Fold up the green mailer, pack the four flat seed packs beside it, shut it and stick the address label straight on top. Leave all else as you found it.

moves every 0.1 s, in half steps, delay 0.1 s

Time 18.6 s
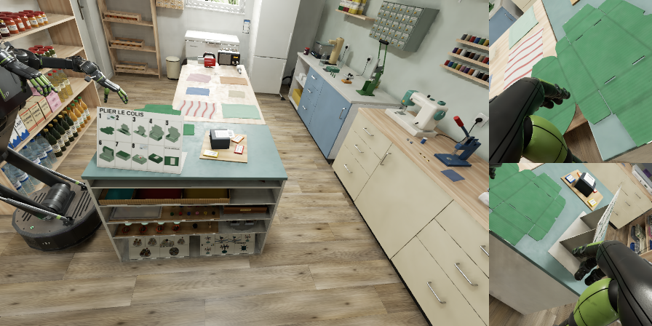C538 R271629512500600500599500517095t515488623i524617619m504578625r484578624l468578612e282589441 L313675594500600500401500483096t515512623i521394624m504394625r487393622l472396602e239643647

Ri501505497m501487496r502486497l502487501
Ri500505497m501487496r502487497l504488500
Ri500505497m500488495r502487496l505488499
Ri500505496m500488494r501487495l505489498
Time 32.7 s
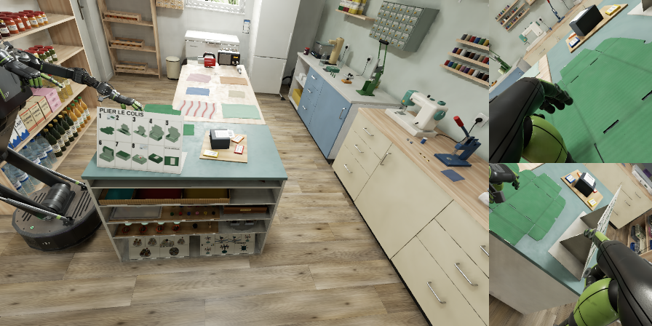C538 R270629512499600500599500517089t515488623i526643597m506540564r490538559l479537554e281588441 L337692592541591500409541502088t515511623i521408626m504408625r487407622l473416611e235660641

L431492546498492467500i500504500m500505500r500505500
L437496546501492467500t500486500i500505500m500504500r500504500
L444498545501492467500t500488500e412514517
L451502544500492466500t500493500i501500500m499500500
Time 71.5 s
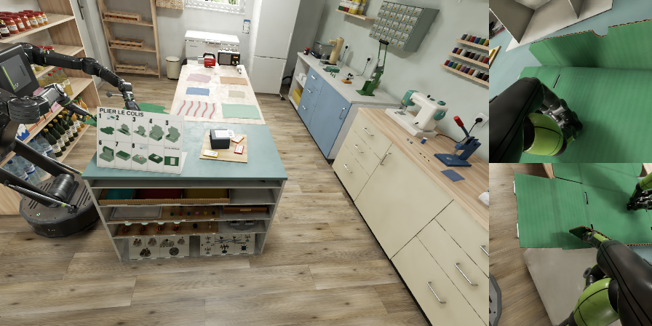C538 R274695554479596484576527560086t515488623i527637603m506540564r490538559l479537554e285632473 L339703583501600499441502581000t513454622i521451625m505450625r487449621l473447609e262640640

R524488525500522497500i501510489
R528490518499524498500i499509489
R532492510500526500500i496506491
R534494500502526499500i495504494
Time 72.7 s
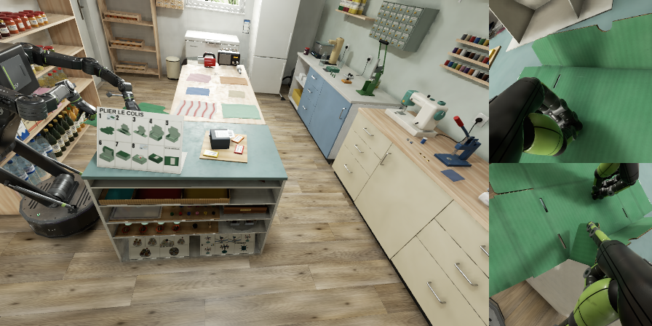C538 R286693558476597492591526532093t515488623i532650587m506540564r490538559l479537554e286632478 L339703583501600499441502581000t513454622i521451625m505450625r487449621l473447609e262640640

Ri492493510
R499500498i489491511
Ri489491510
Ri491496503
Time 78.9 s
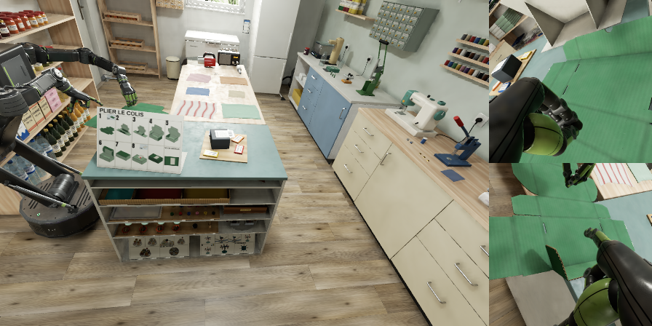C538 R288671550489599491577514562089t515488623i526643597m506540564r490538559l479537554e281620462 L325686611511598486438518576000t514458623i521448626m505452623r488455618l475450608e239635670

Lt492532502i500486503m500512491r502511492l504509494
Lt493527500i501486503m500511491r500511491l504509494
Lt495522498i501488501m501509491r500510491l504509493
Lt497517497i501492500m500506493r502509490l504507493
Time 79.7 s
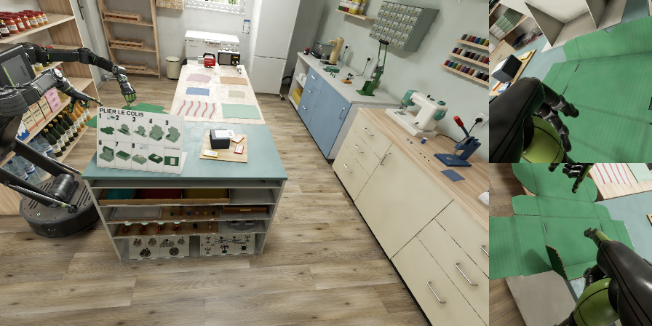C538 R288671550489599491577514562089t515488623i526643597m506540564r490538559l479537554e281620462 L325686611511598486438518576044t504510622i521427629m505473604r492476598l481470593e239635670

Lm500501496r500501496l503501496
Rt500505501i498484515m500496515r500496515l502497512 L496498501i500493500m500500496r500501496l503501496
R505498503503498497500t500512502i495443529m499513551r499511550l500507540 L486500512499500498500i500494500m500500496r500500496l503501496e488496510
R516498507503494495500t500513501m498531557r497535559l493537552 L475502526497500497500i501494500m500500496r500500496l503501496
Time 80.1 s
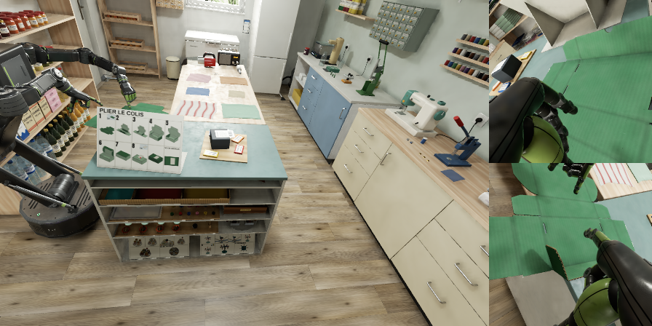C538 R288671550489599491577514563079t515491624i525633607m506536574r490534569l480534562e281620462 L325686611512598486438518576048t504510622i521420629m505474598r492478592l481472589e238634671

R523500509505492493500t500512500i497463511 L464504544495498494500i501494500m500500496r500500496l503501496
R527500513508490494500t500510499i499483501 L454510557492498494500i501494499m500500496r500500496l503500496
R531502515508488494500t500512500i500488500l498507501 L451514560492498494500i500494499m500500496r500499496l503500496
R534504515509488492500t500517500i500489500m500502501 L453516556492498494500i500494499m500500496r499499497l503500496
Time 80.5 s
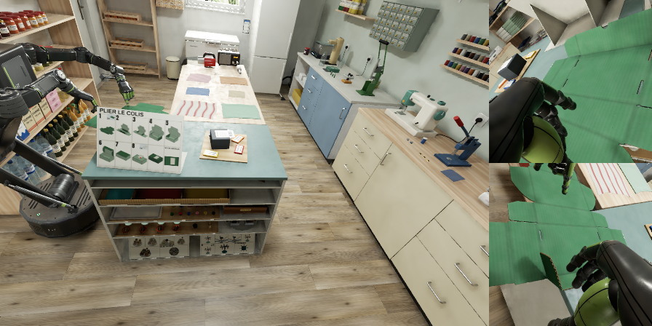C538 R294671553494600495573508568053t515507624i521582625m504569625r487570621l473572609e280622462 L317688621516597482438524574050t504510622i522415629m505474593r493478586l482473584e225637678

R534506513509488492500t500509500i500499500m501500500 L453522553492498494500m500500496r499499497l503500496
R533506511508488491500t501516498i499495499m500497499 L456524550491498492500i500494499m500499496r499499496l503500496
R532506512508488491500t500503500i500498500m500499500 L458528546491498492500i500494499m500499496r500499496l503500495
R530508514508488494500t501513498i500491499m500497500 L461532544492498494500i501494499m500499496r500499496l503500495
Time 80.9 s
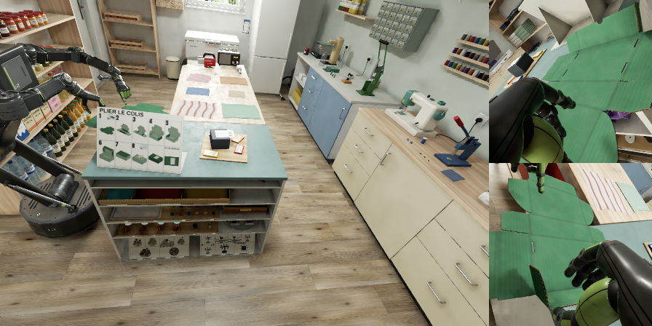C538 R302673557500600501566499575032t516524624i521574625m504568625r487571621l472572609e280625461 L307693633522595476438533571052t504510622i522412629m505474587r492477581l482473580e212640682

R529510512508488494500t499499501i500497501m500502501 L464532541492498494500i501494499m500499496r499499497l503500495e465508506
R527510513509488492500t500507499i500497500m500500499 L467534539492498494500i501494499m500499496r499498497l502500496
R526510515509490492500t499495501i500501500m500503500 L469536534492498494500i500494499m500499496r499498497l502500496
R526510518508490494500 L468538530491498492500i500494498m500499496r499498497l502499496
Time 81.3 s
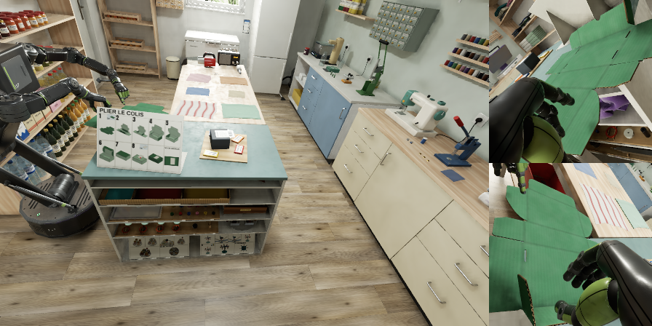C538 R309675561505600507559492581025t516529624i521569625m504568625r487571621l472572609e280628462 L300701642527592470438540568056t504510622i523405627m505472582r492476576l482473575e204642683

R526512518509492495500 L462540530488498489500i500494498m500499496r499498497l502499496e464534494
R526516518509492495500 L454546526485498486500i500494498m500498496r499498497l502499496e458546488
R524518516508492494500 L450552519484498485500m500498496r499498497l502499496e457554484
R523520515506494495500 L451558513484498485500i501494498m500498497r499498497l502499496e462562477
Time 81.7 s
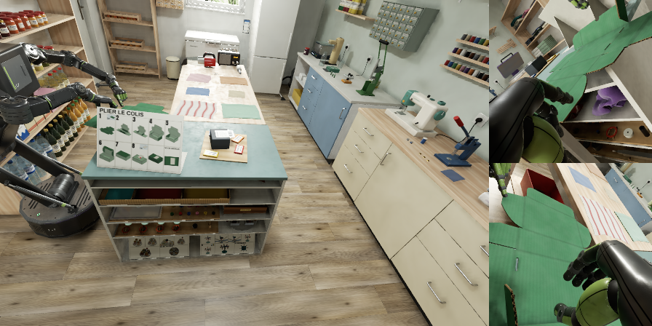C538 R315679566508599513553485584031t515524624i521570625m504570625r487571621l472572609e281631465 L292710648536585462442552562059t504510622i522403627m505470576r492473571l481472570e195651681

R523522515507494496500 L460562505485498486500i501494498m500498497r499498497l502499496e470572468
R523522515507492496500 L469562500485498486500i501494498m500498497r499498497l502499496e479578457
R523524515507492496500 L484562490489498491500i500494498m500498497r499498497l502498496e495578451
R523522515509494495500 L497558481495500494500i500494498m500498497r500497497l501498497
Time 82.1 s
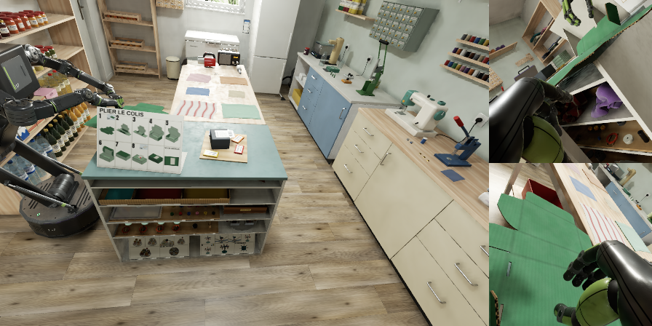C538 R321684570510598518547479586032t515524624i521570625m504570625r487571621l472572609e282634468 L284724649545576453447565554061t504510622i523401626m505468572r491471567l481471566e190667672

R516520510507496496500 L506548476497500497500i500494498m500498497l501498497e516554457
R511514507505496496500 L509534479499500498500i501494498m500497497r499497498l501498497
L505516488i501494498m500497497r499497498l501498497e509524479
R499500498 L500502494i501494498m500497497r499497497l500498497
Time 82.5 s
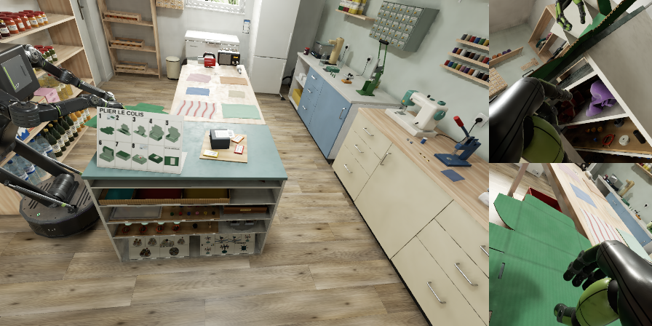C538 R325688572511597523544475586032t515524624i521570625m504570625r487571621l472572609e283637470 L286733646547574452448567553064t504510622i523397625m505465569r491468564l481468562e192675666

Li500494498m500497497r499497497l500498497
Li500494497m500497497r499497497l500498497
R499498498 Li500494497r499497498l500498497
Li500494497l500498497
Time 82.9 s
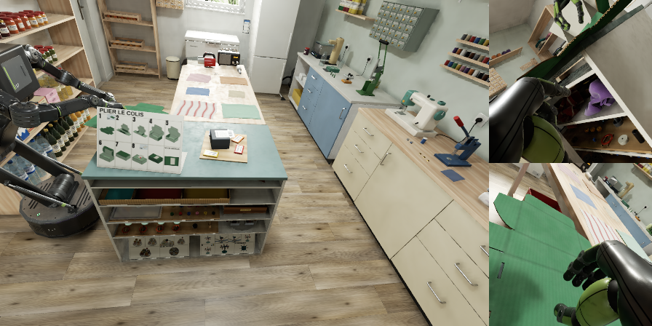C538 R325688573512597523544474586032t515524624i521570625m504570625r487571621l472572609e283637470 L286734645547574452448567553070t504510622i523391623m505460564r490463559l479465557e192677665

R500498497 Ll500498498
L502496499i501494497l500498498
Li501494497
hold
Li500494497
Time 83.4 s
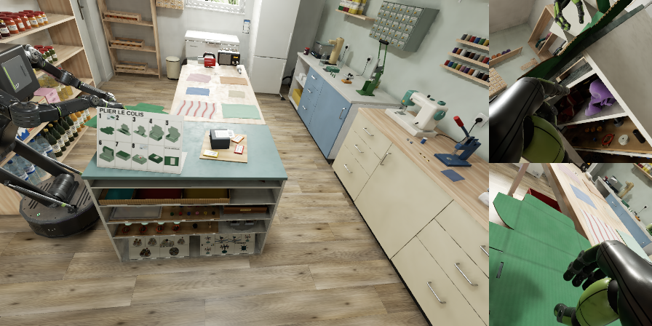C538 R325688572512597523544474586032t515524624i521570625m504570625r487571621l472572609e283637470 L286734645547574452448567553072t504510622i524387621m505460564r490462559l479462554e193677665

Li500494497
Li500494497
R496496501503500503500 Li501494497
R490496506506502508500e503496503 Li501495497
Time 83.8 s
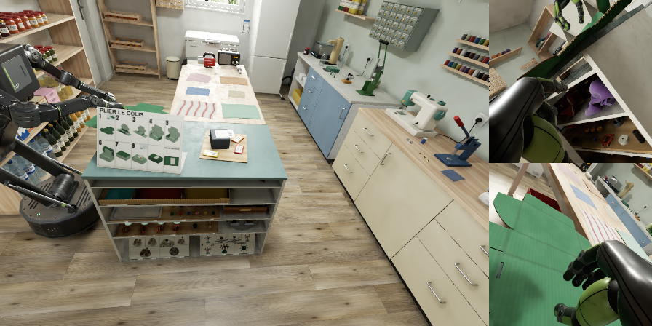C538 R325688572512597523544474586032t515524624i521570625m504570625r487571621l472572609e283637470 L286734645547574452448567553075t504510622i524381618m505460564r490462559l479462554e193677665

R483494511512504514500 Li501495496
R479490518516506518500 Li500495496
R473484523521506524500e500504503 Li500495496
R468484527525508529500
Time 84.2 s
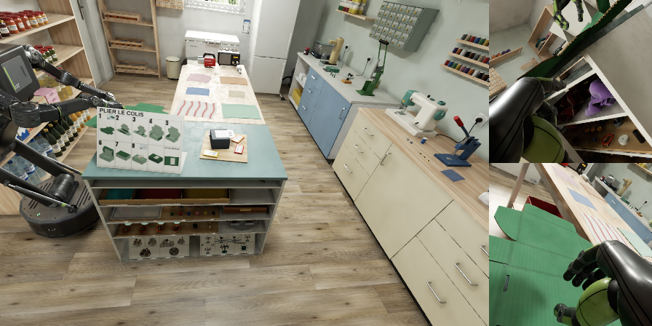C538 R321687576501595532550472582032t515524624i521570625m504570625r487571621l472572609e283637470 L286734645547574452448567553076t504510622i524378616m505460564r490462559l479462554e193677665

R469478532529510533500e500506503 Li501495496
R466472534532512541500e501504504 Li501495496
R469462534536516545500e500506503 Li501495496
R470458533539518551500e498512504 Li500495496
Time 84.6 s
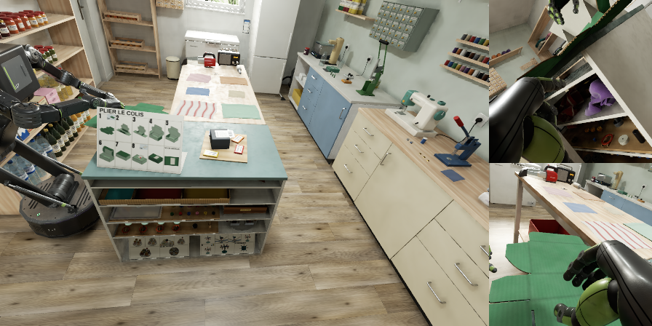C538 R313681585479582553565471570032t515524624i521570625m504570625r487571621l472572609e283639471 L286734645547574452448567553077t504510622i525376615m505460564r490462559l479462554e193677665

R475454532541518557500e498514504 Li500495496
R483448530543522563500 Li500495496
R494446526544524567500e498516507 Li501495496
R503442521545526572500 Li501495496
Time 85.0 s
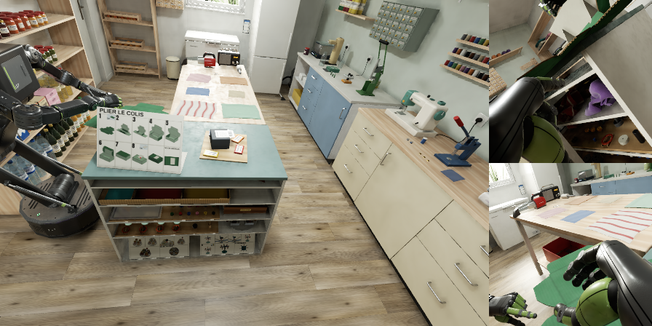C538 R308669593460546579585486551032t515524624i521570625m504570625r487571621l472572609e282641472 L286734645547574452448567553078t504510622i525375614m505460564r490462559l479462554e193677665

R516446513548530578500 Li501495496
R527454504548532580500 Li500495496
R540464495547534583500 Li500495496
R551476486547536589500e495520507 Li500495496
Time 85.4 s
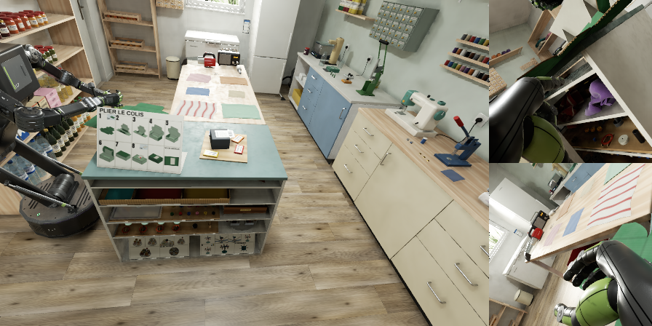C538 R312658596466499594592520534032t515524624i521570625m504570625r487571621l472572609e282644472 L286734645547574452448567553079t504510622i525373613m505460564r490462559l479462554e193676665

R557494478545540590500 Li501495496
R561516469544542591500 Li501495496
R558538461542544593500 Li501495496
R552558453540548592500 Li500495496
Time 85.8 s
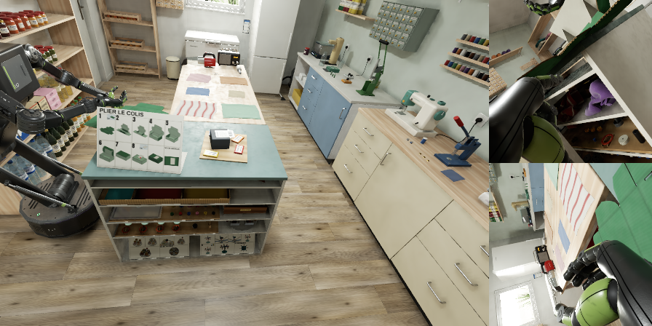C538 R329656591519454587563573524032t515524624i521570625m504570625r487571621l472572609e281649474 L286734645547574452448567553082t504510622i526367609m505460564r490462559l479462554e193676665

R539578451537550592500 Li500495495
R524592448532550593500 Li500496495
R511590451531548592500e504502507 Li501496495
R506568461534544586500e512480508 Li501494493
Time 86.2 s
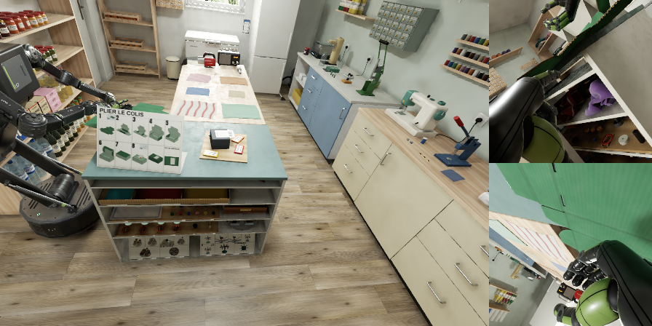C538 R339675579577471557512594533032t515524624i521570625m504570625r487571621l472572609e280653475 L286734645547574452448567553084t504510622i526362603m505460564r490462559l479462554e193677665

R504538471538542578500e519460507
R502516477540540574500e521448506
R497508481540542574500e520446504
R493500482538544570500e517446504
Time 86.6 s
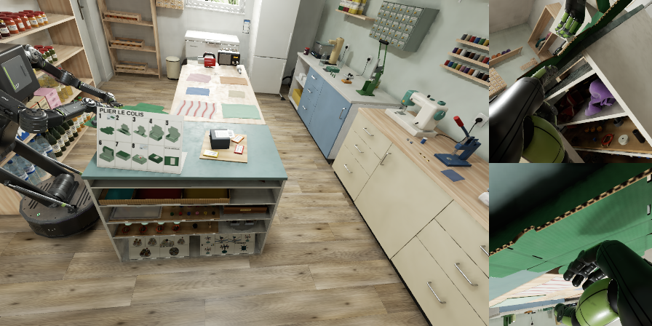C538 R341685572596513526474575561032t515524624i521570625m504570625r487571621l472572609e284643476 L286734645547574452448567553087t504510622i527357597m505460564r490462559l479462554e193677665

R486498483536546567500e514446504
R481492484535546565500e511448504
R478488490532546562500e508450503
R475484492528546558500e507452505
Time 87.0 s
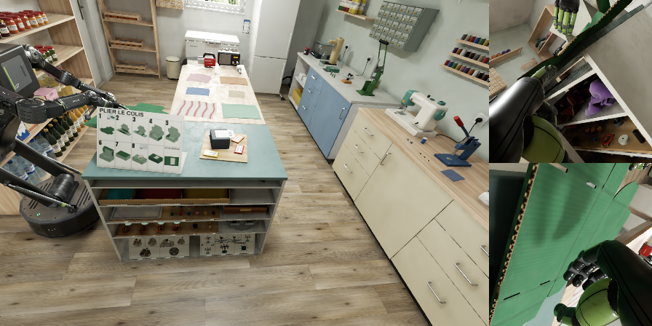C538 R338686568586551505469544584032t515524624i521570625m504570625r487571621l472572609e285634476 L286734645547574452448567553087t504510622i527357597m505460564r490462559l479462554e193677665

R475478495528546555500e504458502
R475476495527546553500e503460500
R478472495526546549500e502464499
R479470497525542545500e499470496 Le500500500
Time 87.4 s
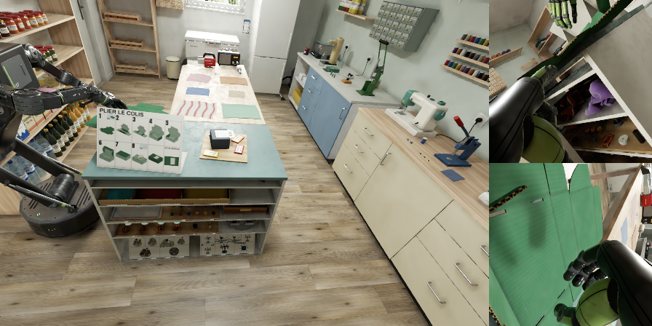C538 R331683567552585493493512599032t515524624i521570625m504570625r487571621l472572609e286623476 L286734645547574452448567553087t504510622i527357597m505460564r490462559l479462554e193676665

R482468500524540543500e498474494
R486470502521536537500e499478498
R488470502519532531500
R490474501516528528500e499486498
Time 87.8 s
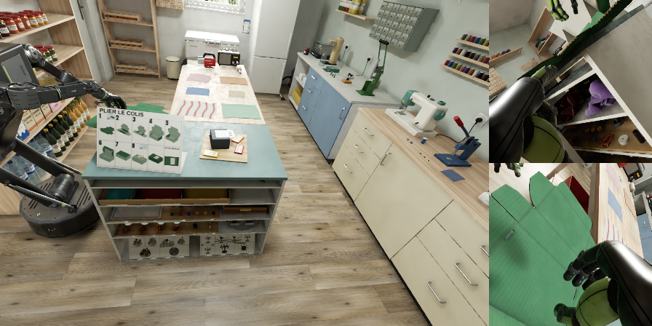C538 R327678567525597497518498598032t515524624i521570625m504570625r487571621l472572609e286618475 L286734645547574452448567553087t504510622i527357597m505460564r490462559l479462554e193676665

R491476502514524525500
R493480501511518519500e499488498
R494484500507512515500
R497488500505508509500
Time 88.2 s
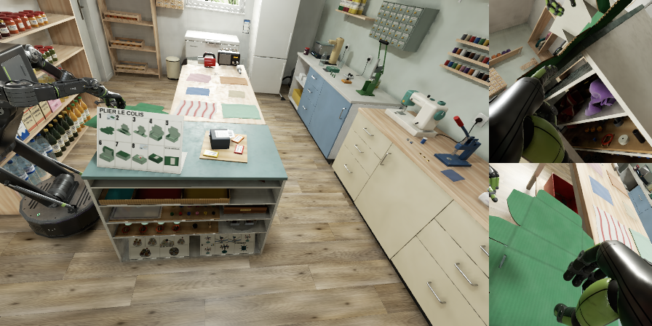C538 R324673568505600505538493592032t515524624i521570625m504570625r487571621l472572609e285615474 L286734645547574452448567553087t504510622i527357597m505460564r490462559l479462554e193676665

R497494500503504503500
hold
hold
R504502489t500495500i500505500m500505500r500505500l500505500
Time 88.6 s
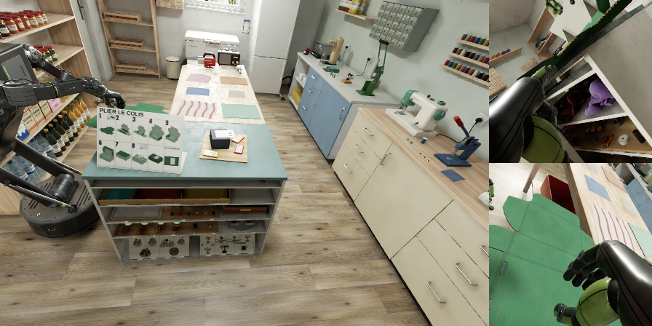C538 R324672569502600506541493591032t515524624i521570625m504570625r487571621l472572609e285615474 L286734645547574452448567553087t504510622i527357597m505460564r490462559l479462554e193676665

R512508480t500483500i500516500m500516500r500517500l500517500
R519516473498498501500t500472500i500527500m500521501r501521502l499525496
R522522468t501473500i500526500m500527501r500528500l500523493
R524524466497498500500t500481498i500516499m500521499l500514494
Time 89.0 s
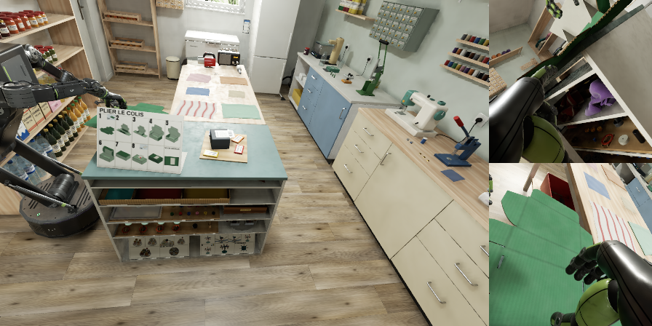C538 R327675565502600506540494591074t515502625i521593626m504589626r488590623l472594607e285618472 L286734645547574452448567553087t504510622i527357597m505460564r490462559l479462554e193676665

R521524469497496500500t500491498i500507499m500513499r500511499l500507496
R516526476i500503499r500504499
R511530482498498501500e503512503
R511532488496498501500
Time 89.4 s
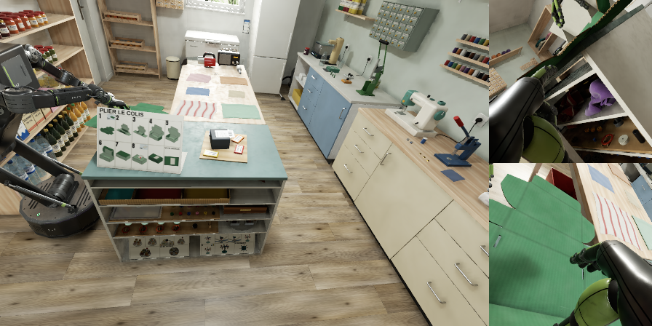C538 R332681559501600504538496592096t515488623i521604625m504606625r487606622l472601604e285622471 L286734645547574452448567553087t504510622i527357597m505460564r490462559l479462554e193676665

R509532492
R506538495498500501500
R506540495498500501500
R506544495497500500500
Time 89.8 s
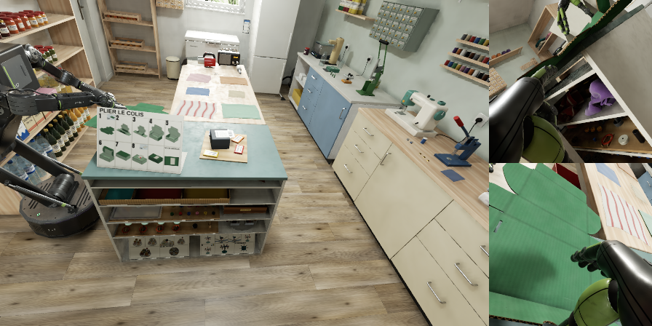C538 R334689558500600502538498593096t515488623i521606624m504606625r487607621l472601604e285626473 L286734645547574452448567553087t504510622i527357597m505460564r490462559l479462554e193676665

R507544496497500500500
R504536499
R501524502
R500510500
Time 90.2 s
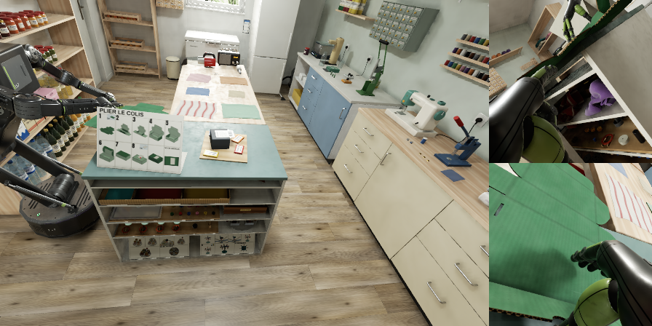C538 R336699557500600500537500593096t515488623i521606624m504606625r487607621l472601604e286631475 L286734645547574452448567553087t504510622i527357597m505460564r490462559l479462554e193676665

R499502498
hold
hold
R499500498 L502496487
R499502498 L509494477500498500500e495512491
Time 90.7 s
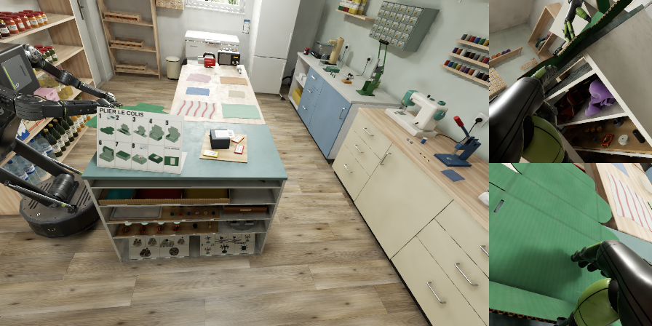C538 R336700558500600500538500593096t515488623i521606624m504606625r487607621l472601604e286631476 L286734645547574452448567553087t504510622i527357597m505460564r490462559l479462554e193676665

R497502497 L517492464500496500500
R497504497 L522492458500496500500e499522480
R499504498 L526490457500496500500
R499506498 L527490458500496500500
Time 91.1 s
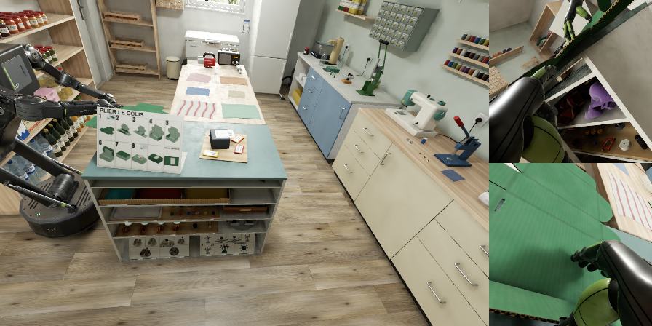C538 R336701558500600500538500593096t515488623i521606624m504606625r487607621l472601604e286632476 L291733637548574453447567551087t504510622i527357597m505460564r490462559l479462554e192681661

R499504498e502496506 L529490460502496499500
R499506498 L529492460
R499504498 L530494464500498500500
R497506497 L531496466
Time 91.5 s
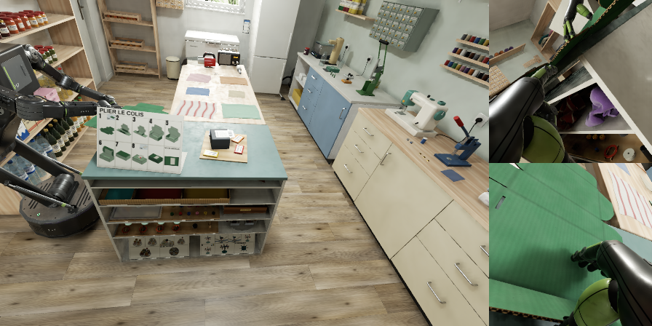C538 R336702558500600500538500593096t515488623i521606624m504606625r487607621l472601604e286632476 L297731629549574454446567551087t504510622i527357597m505460564r490462559l479462554e196682658

R497506497 L534496466
R497506497 L538496468
R497508497 L530496474
R497508497 L521496482
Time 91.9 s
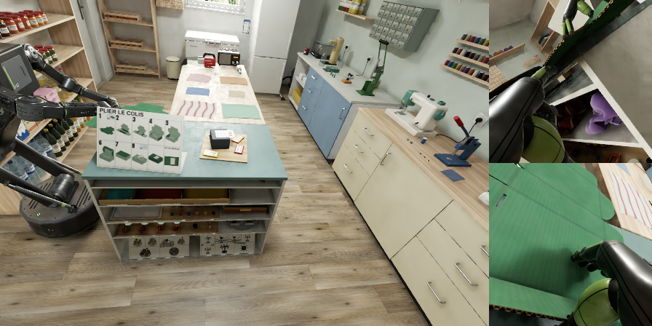C538 R336703558500600501538499593096t515488623i521606624m504607625r487607621l472601604e286633476 L305731622549574454446567550087t504510622i527357597m505460564r490462559l479462554e202684655

L511498491
hold
hold
hold
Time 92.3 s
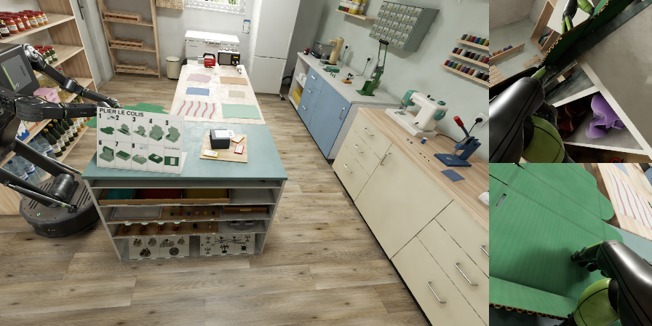C538 R336703558501600502538498593096t515487623i521606624m504607625r487607621l472601604e286633476 L307731620549574454446567550087t504510622i527357597m505460564r490462559l479462554e204685654

Rm500499501
hold
L497498500
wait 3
R497510497
R497514497
Rm499499501
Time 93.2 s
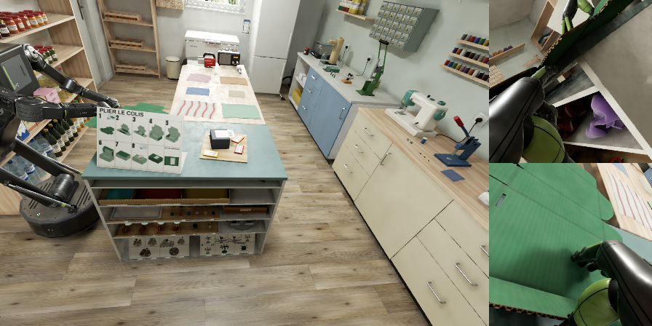C538 R336703558501600502538498593096t515487623i521606624m505606625r487607621l472601604e285633476 L307731620549574454446567550087t504510622i527357597m505460564r490462559l479462554e204685654

L500500500
Rt500501501
hold
Rt500502501
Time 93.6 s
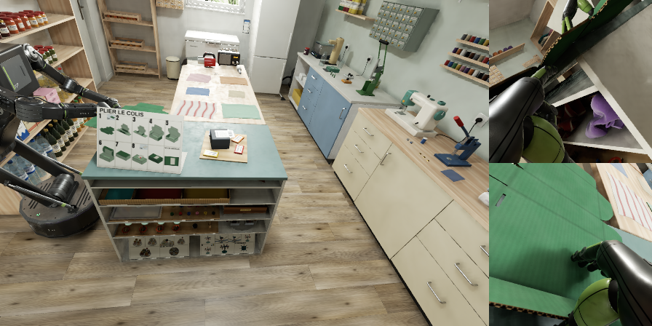C538 R336703558501600502538497593096t515486622i521606624m504606625r487607621l472601604e285634476 L307731620549574454446567550087t504510622i527357597m505460564r490462559l479462554e204685654

hold
Rt500503501
L500494500
L498486501501500502500
Rm498499501 L497478503504500505500
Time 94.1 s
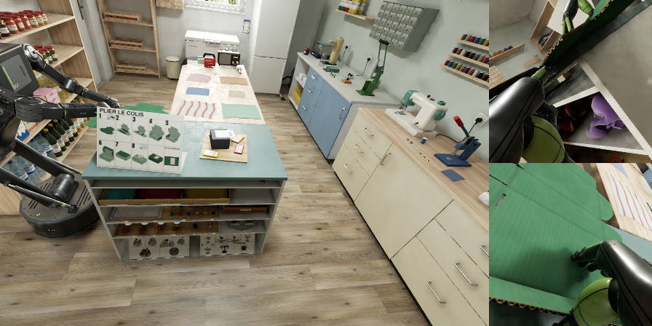C538 R336703558501600502538497593096t516487623i521606624m504607625r487607621l472601604e285633476 L307730621549575455445567551087t504510622i527357597m505460564r490462559l479462554e203684655

Rt499503501 L496472501505502506500
L498466504509504508500
L500466506511504509500i501497497
L503464503512506511500i502496495
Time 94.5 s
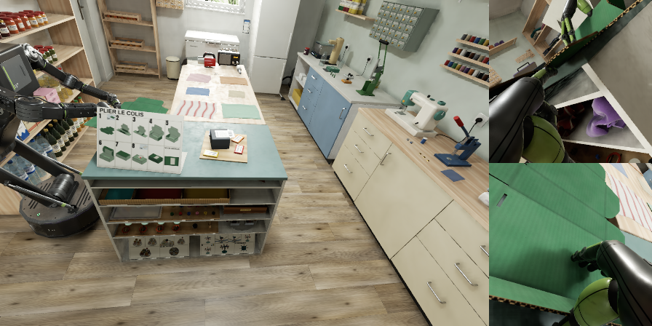C538 R336703558502600503537497593096t515489623i521606624m503606625r487607621l472601604e285633476 L306724622543580459442560556086t504510622i526358599m505460564r490462559l479462554e203678662

L504462502513508512500i502494492
R496516495m500499501 L506460500515508514500i502496495
Rt499501500 L509462498515508514500i503496495
Rt499500499 L512462498515510514500
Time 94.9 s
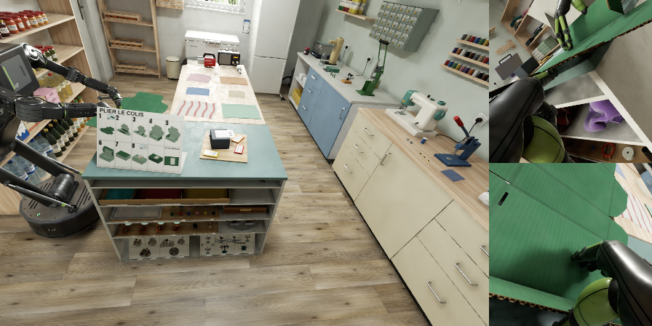C538 R336702558502600504538496593096t515489623i521606624m503606625r487607621l472601604e285633476 L307718623532588466440547565086t504510622i527359600m505460564r490462559l479462554e209668670

Rt499499499 L512462498517510514500
Rt499498499m501500501 L513462497517510514500i501496495
Rt499497499 L513462494517508514500i499496495
Rt499496498 L516464491516508513500i498496495
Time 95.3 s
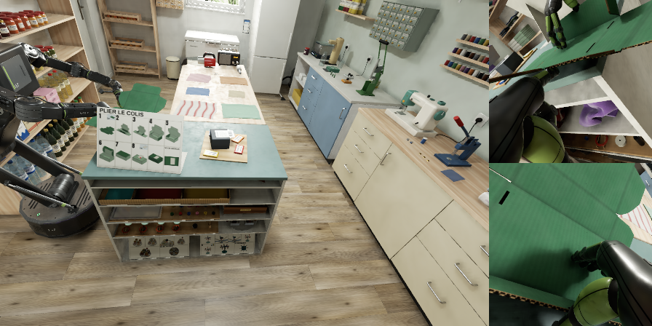C538 R336702558503600504538495592096t515487622i521606624m503606625r487607621l472601604e285633475 L309711624520595476441531574085t504510622i528360601m505460564r490462559l479462554e216660673

L518464490516510513500i497496495
Rt499499499 L517464489516510513500i498496495e546468495
L515464484518510511500i500496495
Rt499500500m501499502 L514466483518510511500i503495494
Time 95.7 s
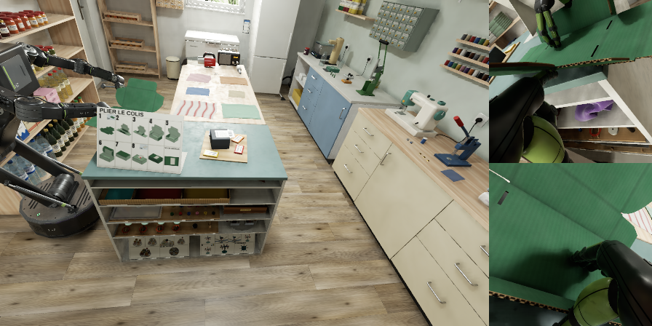C538 R337703558502600504538496592096t515484620i521606624m504606625r487607621l472601604e285633475 L312705623509599488444515581084t504510622i523362602m505460564r490462559l479462554e225654672

L513468478518508511500i506494493
R493518495492500506500m501500502 L515468477518508511500i508491490
L513466476518508511500i509491489
L510470475515508508500i507491489
